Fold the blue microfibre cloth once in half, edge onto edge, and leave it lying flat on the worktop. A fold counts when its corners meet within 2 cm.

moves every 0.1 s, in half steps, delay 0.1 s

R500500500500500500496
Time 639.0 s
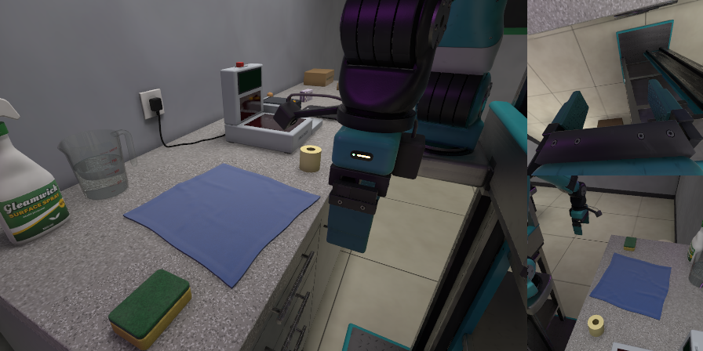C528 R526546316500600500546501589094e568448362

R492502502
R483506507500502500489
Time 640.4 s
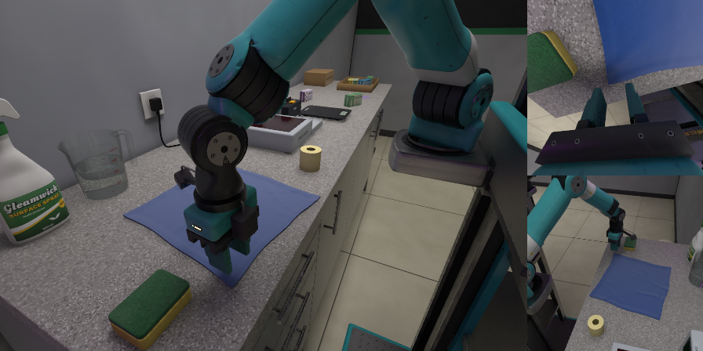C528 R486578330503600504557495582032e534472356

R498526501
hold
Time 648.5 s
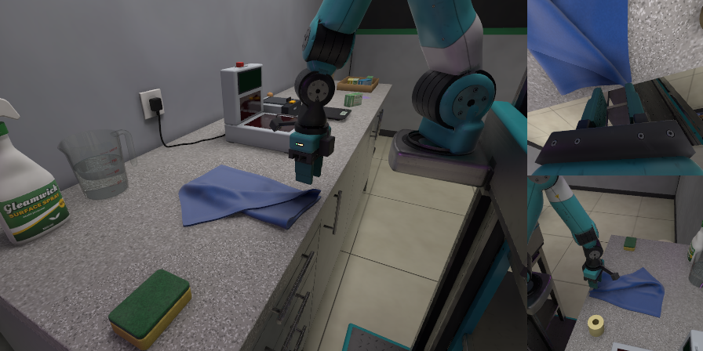C528 R523571387500600500557500582032e553449388

R395478464502478499500
R393490464502478499500
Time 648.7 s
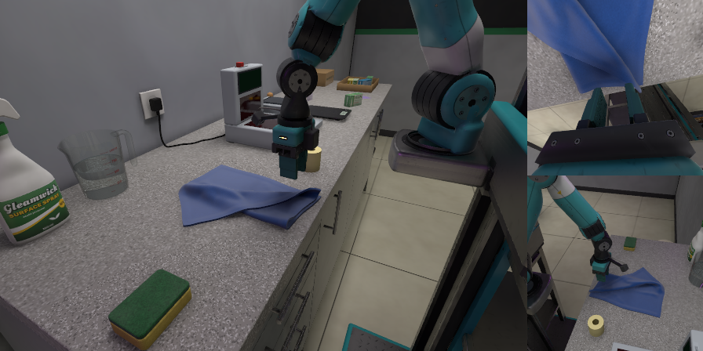C528 R513567384501600501551499586032e552450386

R396496466502478499500
R395504464502478499500
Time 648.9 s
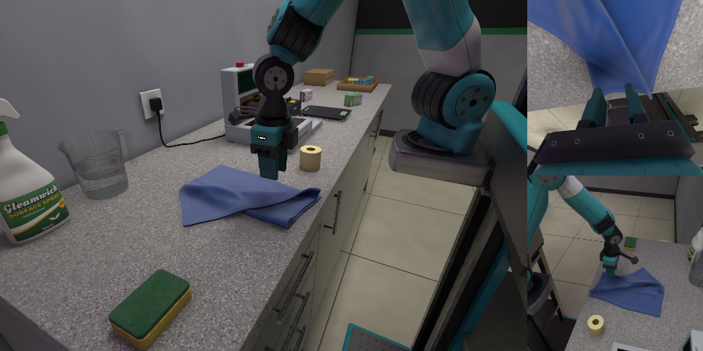C528 R502565380501600502544498590032e547453384

R393508464502478499500
R396514466502478499500
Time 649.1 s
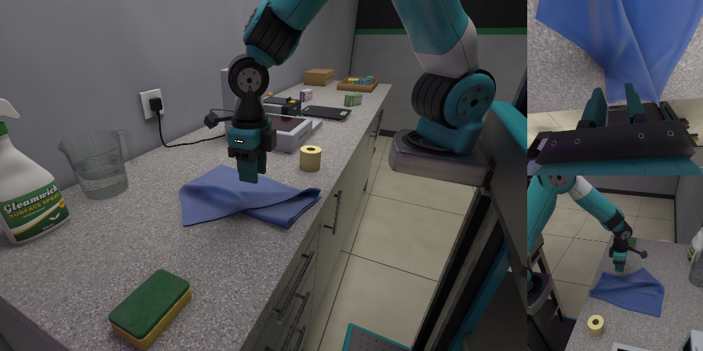C528 R488566375502600503535497594032e538460381

R398520467502480501500
R400534467502478501500
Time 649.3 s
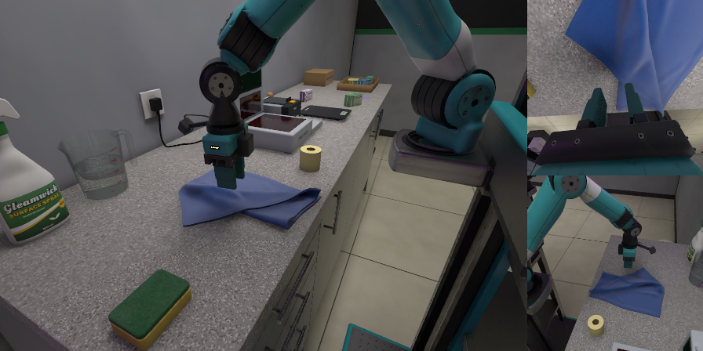C528 R478567372502600504528496596032e531466378

R406546467502478499500
R430558477500486500500
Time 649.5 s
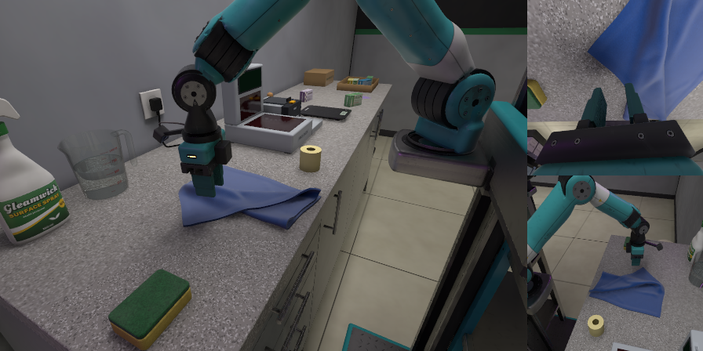C528 R470570369501600505522495597032e528470377

R455564485501492502500
R480554493
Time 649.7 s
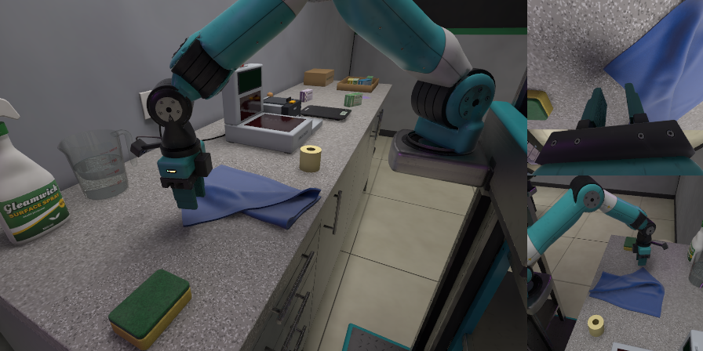C528 R461577366502600505516495599032e520481375

R493538498
R501518502
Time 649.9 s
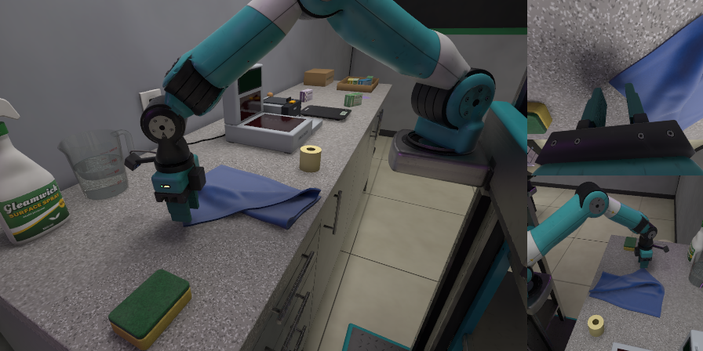C528 R459581365501600505515494599032e519483374

hold
R500500500
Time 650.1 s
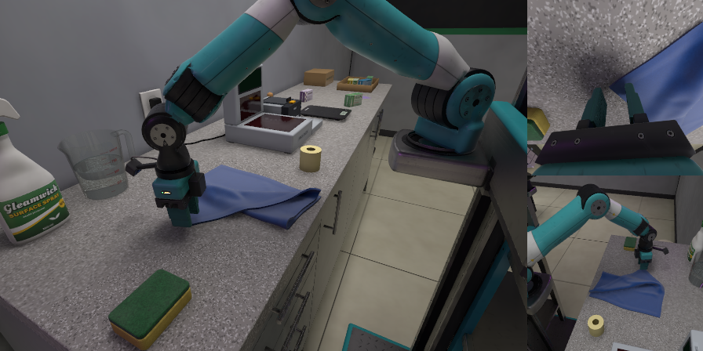C528 R459583365501600505515495599032e518484374

hold
hold
R502504501
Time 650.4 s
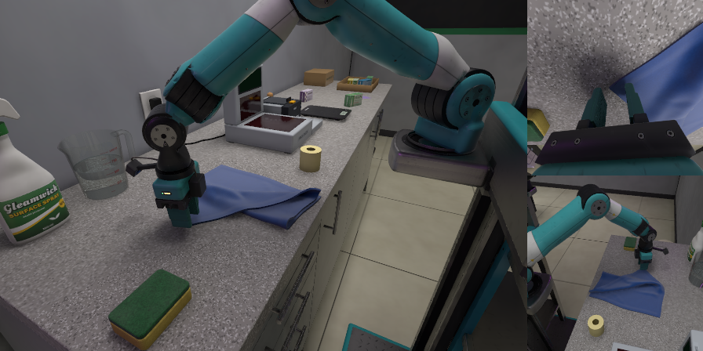C528 R459584365501600505515495599032e518484374

R505508503500498500500
R505512503
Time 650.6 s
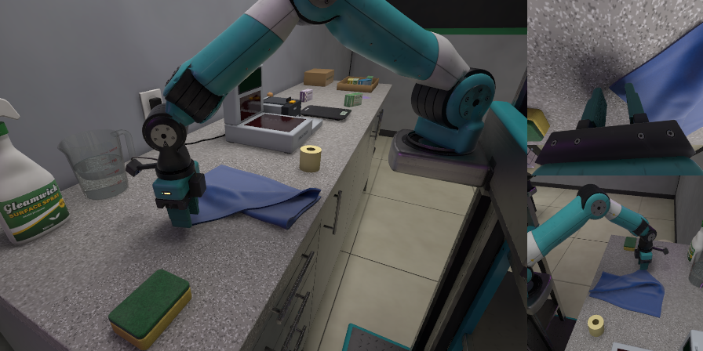C528 R459584365501600505515495599032e518484374

R502512501
R500512500
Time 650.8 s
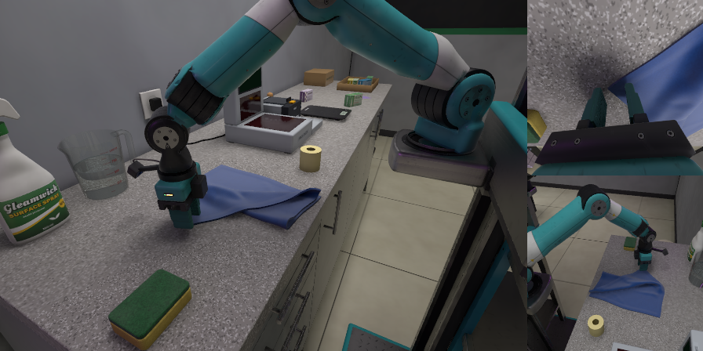C528 R460585366501600505514495599032e518485374

R500512500
R500512500
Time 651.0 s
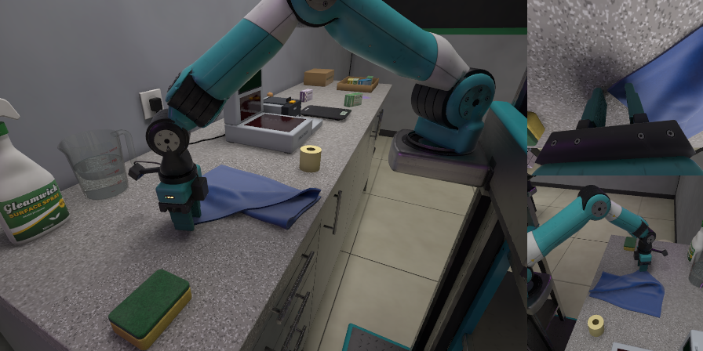C528 R460586366501600505514495599032e518485374

R500512500
R500512500
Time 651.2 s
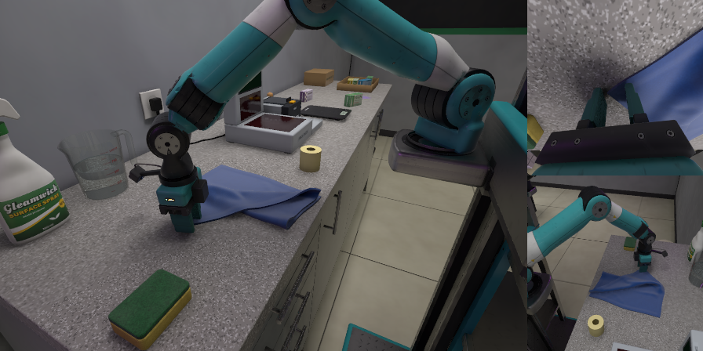C528 R460587366501600505514495599032e517486374

R500516500
R500500500
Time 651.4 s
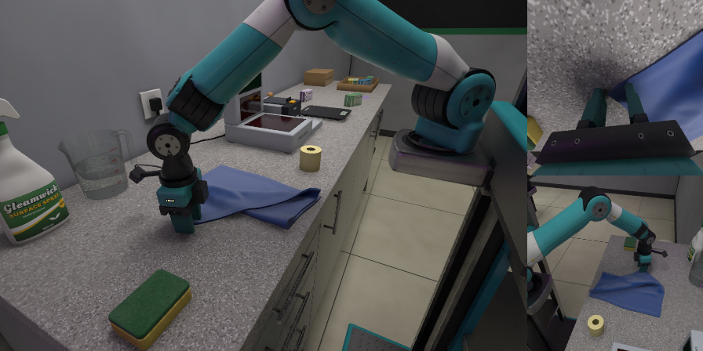C528 R460588366501600505514494599032e517486374

hold
hold
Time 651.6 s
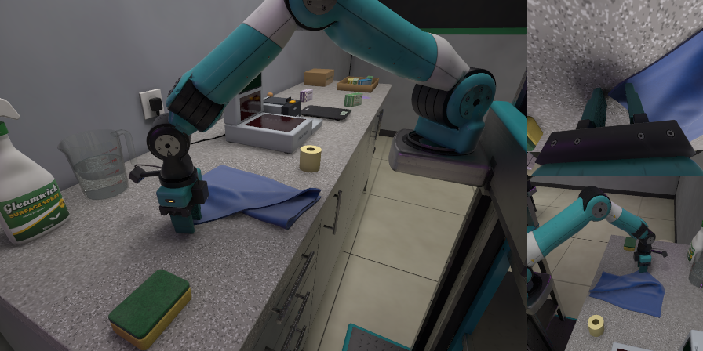C528 R460587366501600506514494599032e517486374

hold
hold
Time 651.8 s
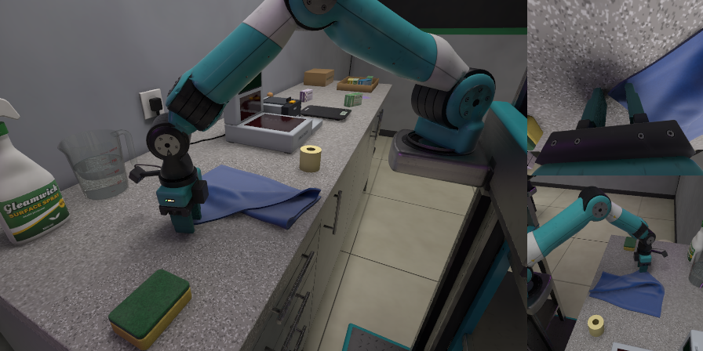C528 R460587366501600506514494599032e517486374

hold
R501502504498500499491
R502502508498500499483
R503502510
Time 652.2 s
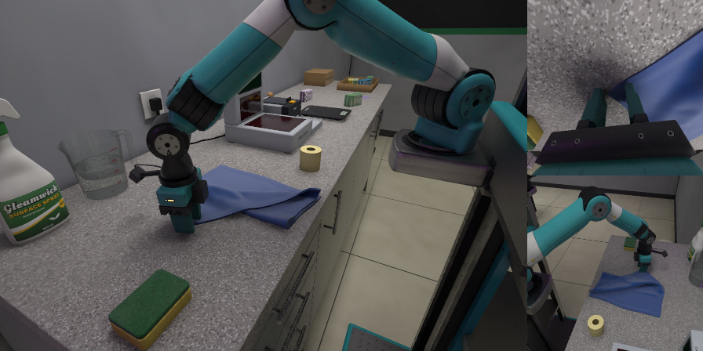C528 R460587366501600505514495599016e517486375

R503502510500500500493
R502502514500500500493
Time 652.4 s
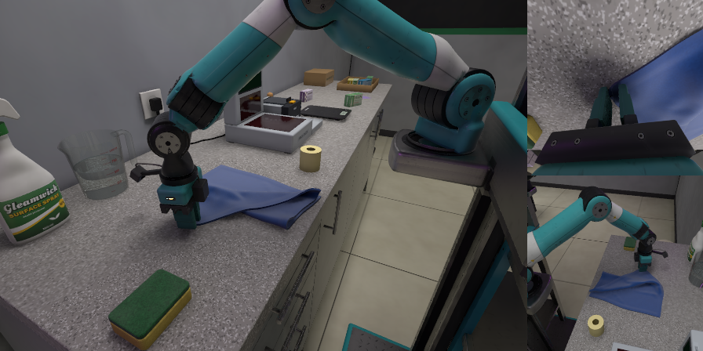C528 R460587367501600505514495599015e517486375

R501504512500500500495
hold
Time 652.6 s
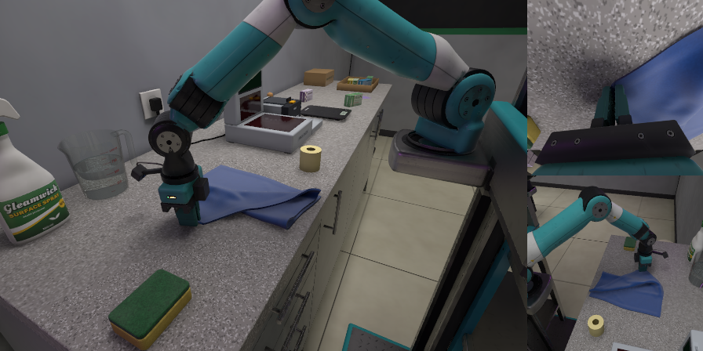C528 R460587368501600505514495599006e517486375

hold
hold
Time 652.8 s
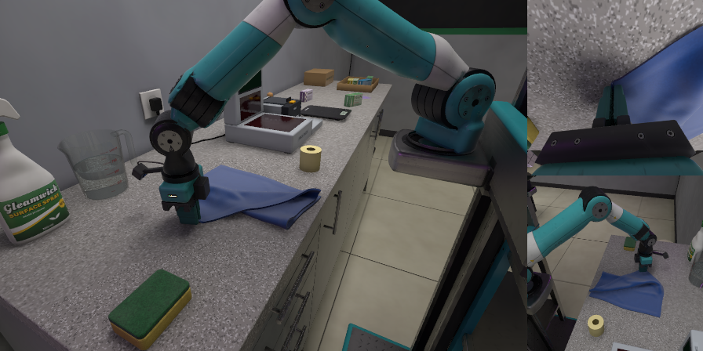C528 R460587369501600505514495599003e517486376

R502494501
R503480503
R502456508
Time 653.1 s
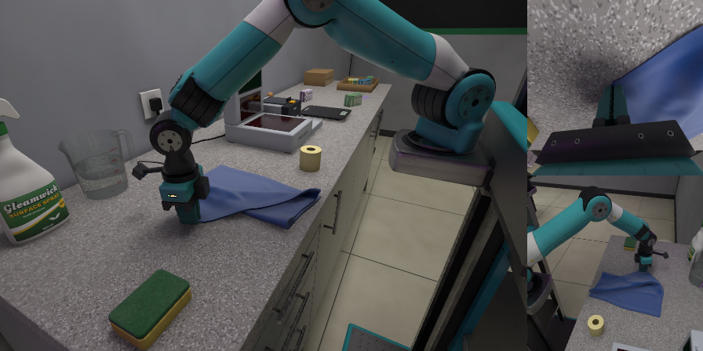C528 R460587369501600505514495599003e517485376

R502434516
R504416530
